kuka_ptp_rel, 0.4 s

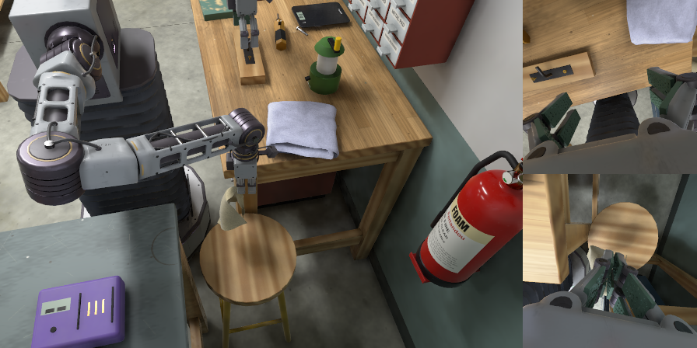R joints 24 98 -36 118 90 -76 35, 424 -486 924, 0 -1 -100, -19 -98 1, 3. L joints 105 11 -86 87 104 -97 77, 500 -89 1140, 0 0 -100, 0 -100 0, 112. Torso joints 346. Camera 329 -1107 1798, 13 60 -79, 98 -21 1

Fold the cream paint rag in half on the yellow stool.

R: PTP_REL {A1 0.30, A2 -0.30, A3 0.62, A4 0.29, A5 0.04, A6 -0.93, A7 -0.78}
R: GRIP(5.9)
